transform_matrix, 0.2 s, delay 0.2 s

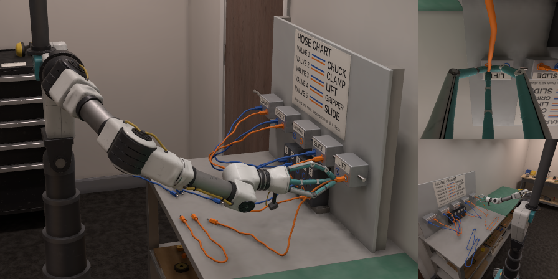R 744 -479 215, 99 -1 -12, 7 87 50, 4, tips 0 -9 200, 8 5 201, -7 4 200. Base. Camera -142 -2156 1025, 27 90 -34, 96 -29 1
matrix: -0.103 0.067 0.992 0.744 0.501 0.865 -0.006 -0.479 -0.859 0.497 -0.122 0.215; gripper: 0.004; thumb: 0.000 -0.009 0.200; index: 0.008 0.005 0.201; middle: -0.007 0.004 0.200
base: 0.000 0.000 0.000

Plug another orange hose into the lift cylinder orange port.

matrix: -0.102 0.067 0.993 0.760 0.501 0.865 -0.006 -0.478 -0.859 0.497 -0.122 0.219; gripper: 0.000; thumb: 0.000 -0.007 0.200; index: 0.005 0.003 0.200; middle: -0.005 0.003 0.199
